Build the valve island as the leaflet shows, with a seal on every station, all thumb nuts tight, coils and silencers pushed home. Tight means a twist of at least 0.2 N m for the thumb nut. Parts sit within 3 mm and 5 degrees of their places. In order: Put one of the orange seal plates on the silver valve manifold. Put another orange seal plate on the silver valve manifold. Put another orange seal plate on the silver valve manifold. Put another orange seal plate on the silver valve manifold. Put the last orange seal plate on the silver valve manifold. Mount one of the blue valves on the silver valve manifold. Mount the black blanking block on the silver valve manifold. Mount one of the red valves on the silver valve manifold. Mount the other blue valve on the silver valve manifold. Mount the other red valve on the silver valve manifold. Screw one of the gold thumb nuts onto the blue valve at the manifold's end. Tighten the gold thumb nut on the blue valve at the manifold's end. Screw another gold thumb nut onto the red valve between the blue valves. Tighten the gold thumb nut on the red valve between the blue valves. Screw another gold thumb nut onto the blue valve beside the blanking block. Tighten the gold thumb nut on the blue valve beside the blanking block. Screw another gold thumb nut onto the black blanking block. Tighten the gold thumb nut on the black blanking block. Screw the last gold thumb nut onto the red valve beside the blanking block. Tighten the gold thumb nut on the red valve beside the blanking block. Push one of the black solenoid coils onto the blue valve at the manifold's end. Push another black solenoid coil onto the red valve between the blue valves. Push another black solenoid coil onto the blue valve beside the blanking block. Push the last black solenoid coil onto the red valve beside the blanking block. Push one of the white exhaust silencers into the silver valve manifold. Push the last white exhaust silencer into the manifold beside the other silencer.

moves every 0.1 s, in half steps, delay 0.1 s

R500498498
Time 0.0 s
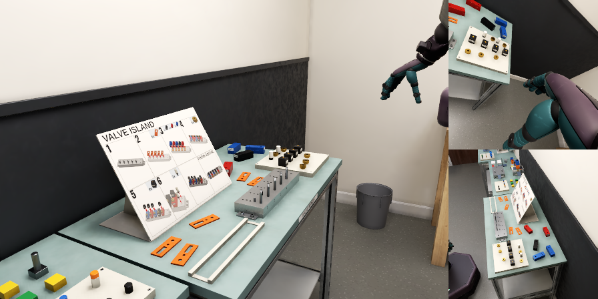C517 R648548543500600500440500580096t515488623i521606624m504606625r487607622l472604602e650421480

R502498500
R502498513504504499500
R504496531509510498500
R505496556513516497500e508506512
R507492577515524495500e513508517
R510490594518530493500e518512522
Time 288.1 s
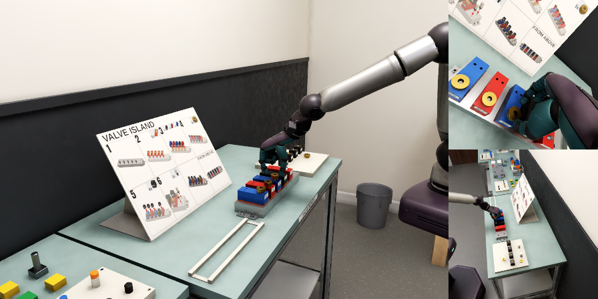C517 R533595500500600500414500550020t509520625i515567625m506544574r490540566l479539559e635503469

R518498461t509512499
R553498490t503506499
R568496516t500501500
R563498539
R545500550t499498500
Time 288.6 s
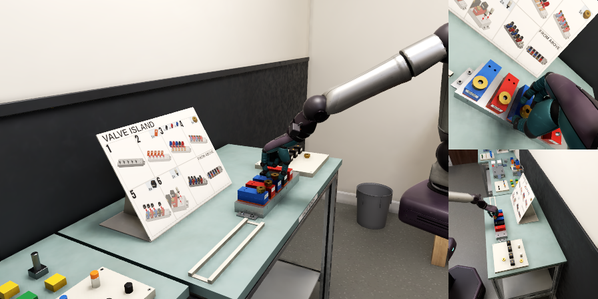C517 R537595494499600500413499550016t516527624i516572626m506544574r490540566l479539559e640501468

R519502557t499499500i499491499
R487500536i500488498
R451498510i500495499
R436500485i500499500
R440500461i500501500e453528468
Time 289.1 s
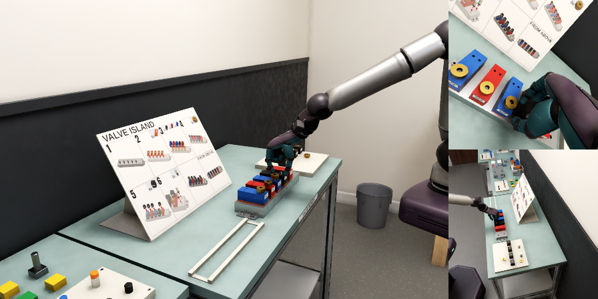C517 R538595502499600500414500550014t515526624i515566625m506544574r490540566l479539559e639501471

R461498449
R488498447t507507500
R518498461t508512499
R553500490t503506499
R568498516t500501500
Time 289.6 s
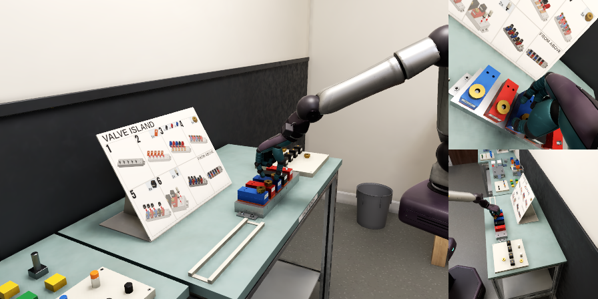C517 R531595494500600500413500550015t515525624i516567625m506544574r490540566l479539559e634504466

R565498540t499499500
R545498552
R519502557i499492499
R486500538i499487499
R451498510i500496500
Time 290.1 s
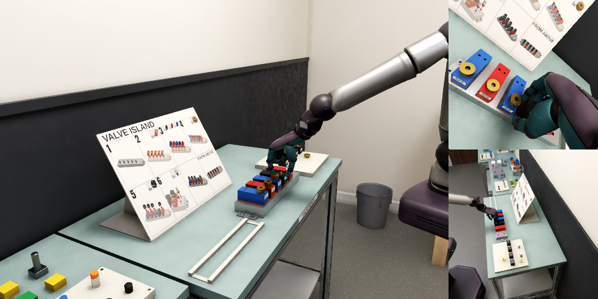C517 R541595500499600500413499550016t515526624i515571625m506544574r490540566l479539559e642500470

R436500485i500499500
R440500461i500501500
R455498452
R470498459
R482498476t509512500
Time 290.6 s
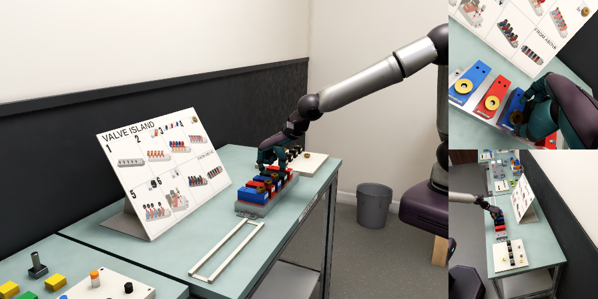C517 R531595497500600500413500550024t511517625i515568625m506544574r490540566l479539559e633505467

Rt504508499
Rt501502500
Rt499499500
hold
R512498490
